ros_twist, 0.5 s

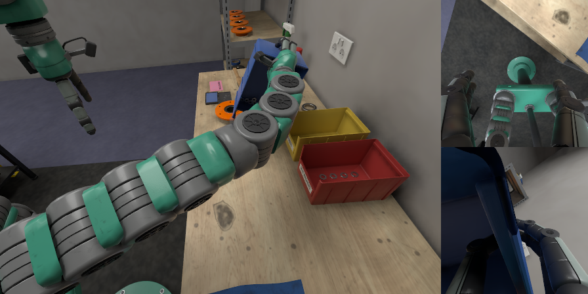R 960 44 1261, 71 70 10, 29 -41 87, 0, tips 0 -7 144, 12 5 146, -12 8 147. L 417 130 1251, 0 0 -100, -6 -100 0, 126, tips 0 75 145, 12 -74 147, -12 -74 147. Camera 458 -369 1484, 38 61 -70, 81 -59 -8

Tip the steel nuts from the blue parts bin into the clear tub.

right_twist: {linear: {x: -0.002, y: -0.003, z: 0.000}, angular: {x: 0.11, y: -0.01, z: -0.02}}
right_gripper: {position: 0.001}
right_thumb: {thumb_x: 0.000, thumb_y: 0.000, thumb_z: 0.000}
right_index: {index_x: 0.000, index_y: 0.000, index_z: 0.000}
right_middle: {middle_x: 0.000, middle_y: 0.000, middle_z: 0.000}
left_twist: {linear: {x: 0.000, y: 0.000, z: 0.000}, angular: {x: 0.00, y: 0.00, z: 0.00}}
left_gripper: {position: 0.126}
left_thumb: {thumb_x: 0.000, thumb_y: 0.000, thumb_z: 0.000}
left_index: {index_x: 0.000, index_y: 0.000, index_z: 0.000}
left_middle: {middle_x: 0.000, middle_y: 0.000, middle_z: 0.000}
